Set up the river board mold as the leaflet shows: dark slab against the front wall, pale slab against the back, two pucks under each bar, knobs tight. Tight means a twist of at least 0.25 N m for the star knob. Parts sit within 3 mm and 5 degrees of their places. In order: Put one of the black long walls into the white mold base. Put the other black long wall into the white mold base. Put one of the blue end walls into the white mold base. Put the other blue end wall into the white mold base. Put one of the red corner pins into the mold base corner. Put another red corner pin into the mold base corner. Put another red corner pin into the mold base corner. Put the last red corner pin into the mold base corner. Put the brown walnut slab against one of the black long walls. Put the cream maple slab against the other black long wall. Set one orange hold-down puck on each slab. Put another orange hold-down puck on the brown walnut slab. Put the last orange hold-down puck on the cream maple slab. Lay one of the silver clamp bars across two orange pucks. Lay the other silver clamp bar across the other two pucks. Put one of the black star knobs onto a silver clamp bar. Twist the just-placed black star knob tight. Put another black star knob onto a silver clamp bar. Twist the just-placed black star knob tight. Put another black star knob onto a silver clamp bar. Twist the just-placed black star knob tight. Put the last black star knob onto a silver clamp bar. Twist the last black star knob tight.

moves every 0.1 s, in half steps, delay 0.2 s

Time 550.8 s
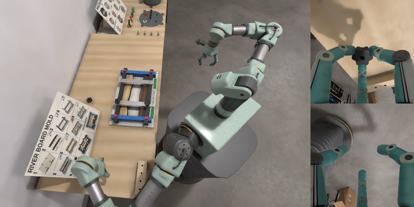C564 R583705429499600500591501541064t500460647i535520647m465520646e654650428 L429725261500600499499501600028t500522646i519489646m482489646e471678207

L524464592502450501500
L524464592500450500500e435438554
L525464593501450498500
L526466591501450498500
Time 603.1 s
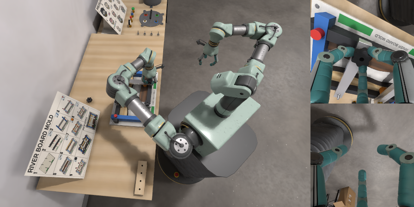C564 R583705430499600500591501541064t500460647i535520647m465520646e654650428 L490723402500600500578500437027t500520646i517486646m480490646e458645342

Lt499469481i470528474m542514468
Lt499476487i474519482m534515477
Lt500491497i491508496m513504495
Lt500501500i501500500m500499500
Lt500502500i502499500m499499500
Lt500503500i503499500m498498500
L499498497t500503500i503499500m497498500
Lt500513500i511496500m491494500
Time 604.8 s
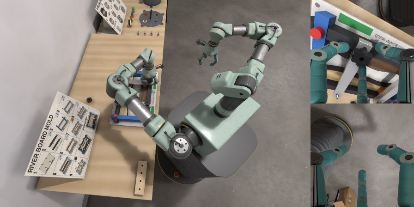C564 R583705430499600500591501541064t500460647i535520647m465520646e654650428 L490723402500600499579499438056t500536646i531482647m469482647e458645342

L499472497502470501500
L501466498500466500500
L502464496500462500500
L502464496500462500500
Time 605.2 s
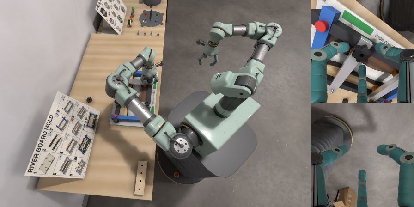C564 R583705430499600500591501541064t500460647i535520647m465520646e654650428 L490720402500600500586500449056t500536646i531482647m469482647e458644342

L503468495500464500500
L502472496500468500500
L501480498500476500500
L499484497502482501500
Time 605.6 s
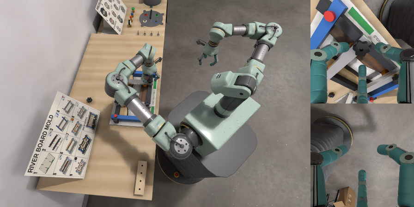C564 R583705430499600500591501541064t500460647i535520647m465520646e654650428 L490714402500600500595500469056t500536646i531482647m469482647e458641341

hold
hold
L499496497500498500500
hold
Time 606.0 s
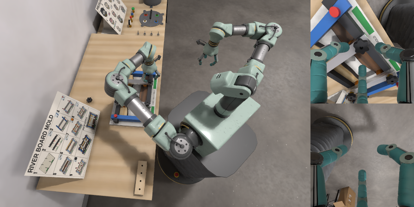C564 R583705430499600500591501541064t500460647i535520647m465520646e654650428 L490712403500600500598500478056t500536646i531482647m469482647e458639341

hold
hold
L500498496
L499498493 B501499500
L500498491 B502498500
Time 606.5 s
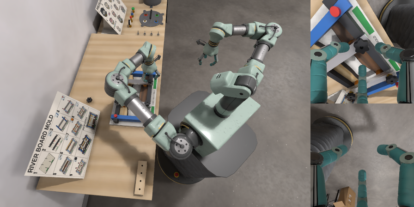C564 R583705430499600500591501541064t500460647i535520647m465520646e654650428 L490712403500600500598500479056t500536646i531482647m469482647e458639341

L499498488 B502498500
L499498488 B503497500
L498496483 B504496500
L500496479 B505495500
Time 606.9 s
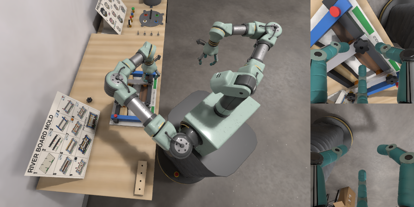C564 R583705430499600500591501541064t500460647i535520647m465520646e654650429 L490712403500600500598500479056t500536646i531482647m469482647e458639341

L498498478 B506494500
L498498474 B507493500
L499498472 B507493500
L500498470 B508492500
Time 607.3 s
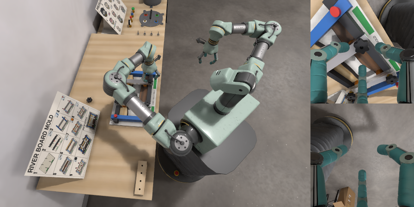C564 R583705433499600500591501541064t500460647i535520647m465520646e654650431 L490712403500600501598500479056t500536646i531482647m469482647e457639342

L497498467 B509491500
L496498464 B509491500
L498498465 B509491500
L498498461 B510490500
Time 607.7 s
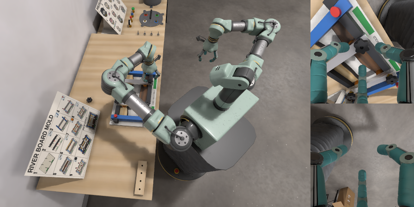C564 R584705438499600500591501541064t500460647i535520647m465520646e654650436 L490712403500600501598500479056t500536646i531482647m469482647e455638343

L497496458 B511489500
L497498458 B512488500
L496498457 B512488500
L497498455 B512488500
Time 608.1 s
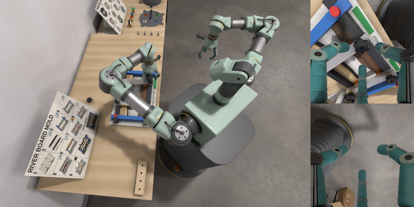C564 R584705444499600500591501541064t500460647i535520647m465520646e655650441 L490712403500600501598500479056t500536646i531482647m469482647e452638345

L498498453 B512488500
L497496451 B513487501
L498498452 B513487501
L498498453 B513487500
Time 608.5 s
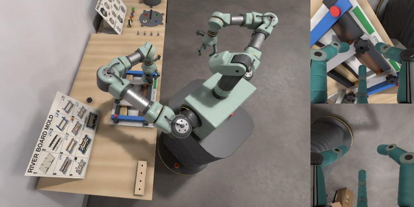C564 R585705451499600500591501541064t500460647i535520647m465520646e655650448 L490712402500600501598500479056t500536646i531482647m469482647e449638347

L498498453 B513487500
L497498451 B514487500
L497498451 B514487500
L497498451 B513487500
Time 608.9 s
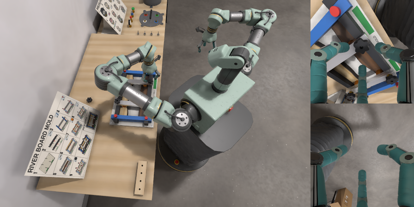C564 R585705458499600500591501541064t500460647i535520647m465520646e656650456 L490712402500600501598500479056t500536646i531482647m469482647e447637349

L496498452 B512487500
L497498451 B513487500
L498498452 B513487500
L497498455 B512488500
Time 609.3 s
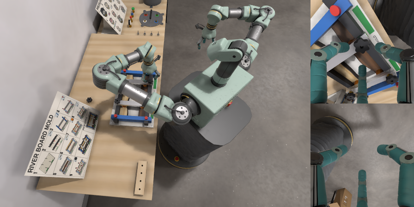C564 R585705466499600500591501541064t500460647i535520647m465520646e656650463 L490712402500600501598500479056t500536646i531482647m469482647e445637350

L496498457 B511488500
L497496455 B511488500
L498498456 B511489500
L498498461 B511490500
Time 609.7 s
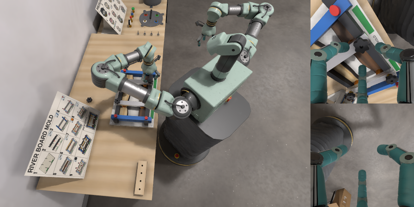C564 R586705472499600500591501541064t500460647i535520647m465520646e657650470 L490712402500600500598500479056t500536646i531482647m469482647e443637351

L497498462 B510490500
L496498464 B510490501
L500498466 B509491500
L499498468 B508492500
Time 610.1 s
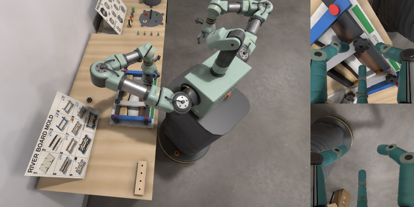C564 R586705478499600500591501541064t500460647i535520647m465520646e657650476 L490712402500600500598500479056t500536646i531482647m469482647e442637352

L497498471 B507493500
L498498474 B506494500
L499498477 B506495500
L500498479 B505495500
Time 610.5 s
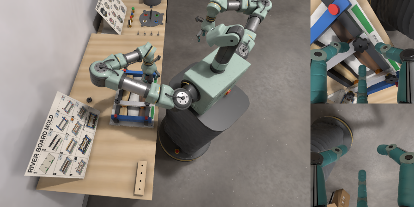C564 R587705483499600500591501541064t500460647i535520647m465520646e657650481 L490712401500600500598500480056t500536646i531482647m469482647e441637353

L499498481 B504496500
L499498486 B503496500
L500498487 B503497500
hold
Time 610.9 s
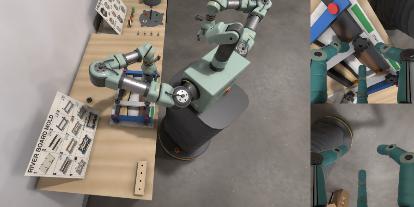C564 R587705486499600500591501541064t500460647i535520647m465520646e657650484 L490712401500600500598500479056t500536646i531482647m469482647e441637353

hold
L498498495
hold
hold
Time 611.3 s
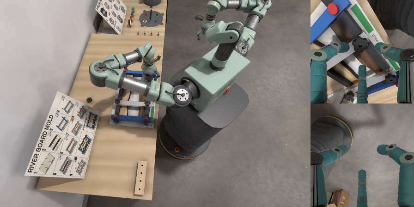C564 R587705486499600500591501541064t500460647i535520647m465520646e658650485 L490712401500600500598500479056t500536646i531482647m469482647e441637353

L501498498
hold
hold
hold
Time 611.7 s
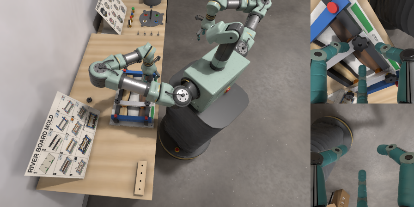C564 R587705486499600500591501541064t500460647i535520647m465520646e658650485 L489712401500600500598500479056t500536646i531482647m469482647e441637353

L493498496500496500500
L482498495500492500500
L469498495500484500500
L456498493500478500500
L442496494500472500500
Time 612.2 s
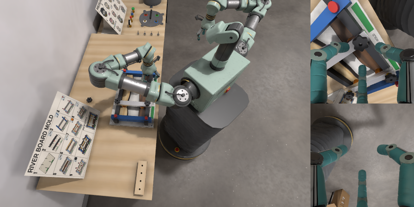C564 R587705486499600500591501541064t500460647i535520647m465520646e658650485 L489712401500600500598500480056t500536646i531482647m469482647e440638352

L430496495500466500500
L418496497502460501500
L408496499502454501500
L404496494500452500500
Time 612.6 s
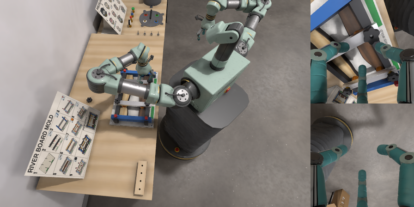C564 R587705486499600500591501541064t500460647i535520647m465520646e658650485 L480712400500600500600500495056t500536646i531482647m469482647e439639345

L404494492500452500500
L406494489500452500500
L404494490499452502500
L400496488499452502500
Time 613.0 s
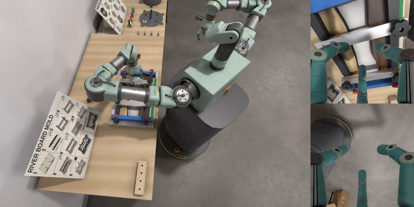C564 R587705486499600500591501541064t500460647i535520647m465520646e658650485 L465712400500600500598499522056t500536646i531482647m469482647e438641335

L399496489499452502500
L398500491501452503500
L400502492501452503500
L402504489502450501500
